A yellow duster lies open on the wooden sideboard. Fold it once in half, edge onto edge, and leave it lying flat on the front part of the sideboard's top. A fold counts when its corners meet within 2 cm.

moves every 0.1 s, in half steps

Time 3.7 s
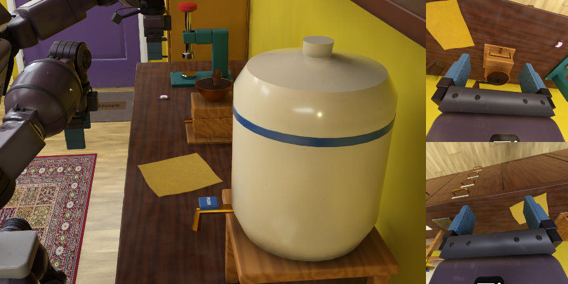C526 R423631525500600500490500599094e401613446 L458610619501600500490500600094e413580692

R500500500500500500460
R513502509500510500460e511494509
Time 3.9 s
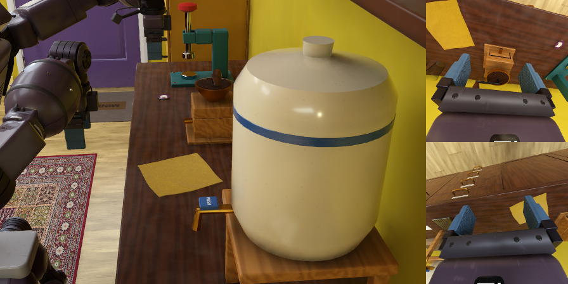C526 R424631525500600500490500600094e401613446 L458610619501600500490500600094e413580692

R534508524500526500460e527482518
R559514542500536500500e546476533
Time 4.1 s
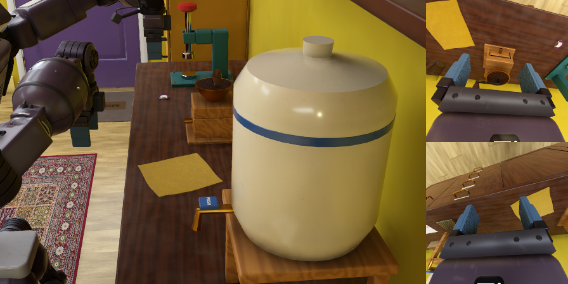C526 R428632528500600499502501600071e403612448 L458610619501600500490500600094e413580692

R578518556500538500460e559476546
R586520560500538500465e564480555
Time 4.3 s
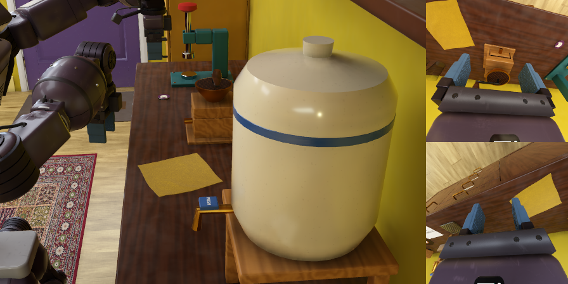C526 R437634534499600499515501599053e410609453 L458610619501600500490500600094e413580692

R588522562500538498500e564496559
R588526562502538498500
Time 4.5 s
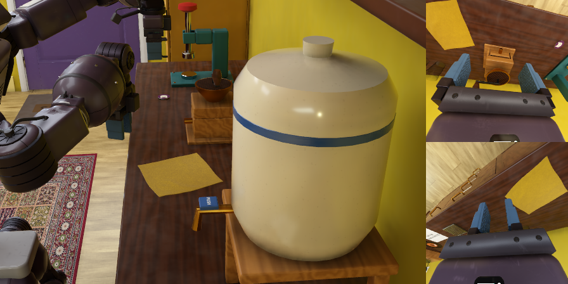C526 R446636541499600499529501596029e416608459 L458610619501600500490500600094e413580692

R590530562502540498500
R588532560500540498500
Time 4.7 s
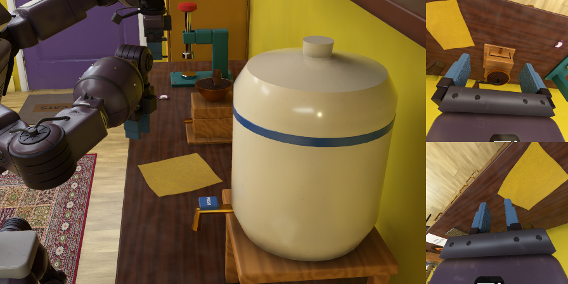C526 R455639547499600500543500590029e423611467 L458610619501600500490500600094e413580692

R586534560500538498500
R584538560500538500500
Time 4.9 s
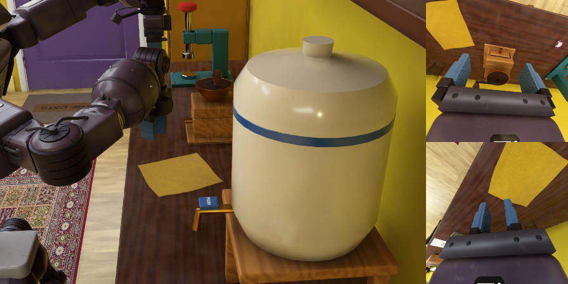C526 R464643554499600500555501584029e428614474 L458610619501600500490500600094e413580692

R584542560500538498500
R584546558500540498500
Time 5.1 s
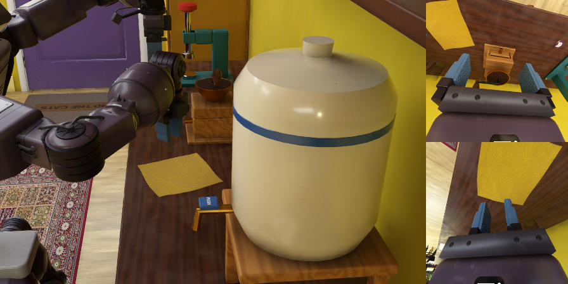C526 R473648560499600499566501575029e433617482 L458610619501600500490500600094e413579692

R582550558500540498500
R578556556502538498500
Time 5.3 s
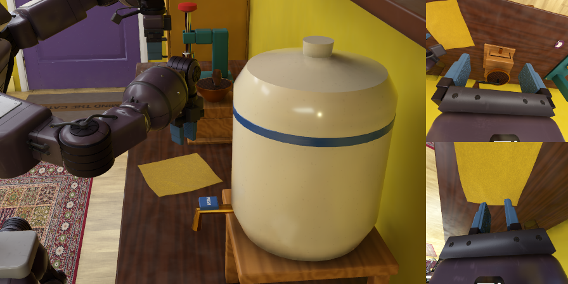C526 R481653566499600499576501565029e437619491 L458610619501600500490500600094e413580692

R575564553502538498500
R563562544500536498500
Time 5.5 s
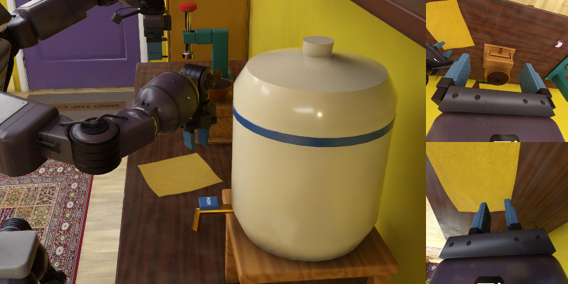C526 R489660571499600500584501554029e439622499 L458610619501600500490500600094e413580692

R548552533500532498500
R529536520500522498500
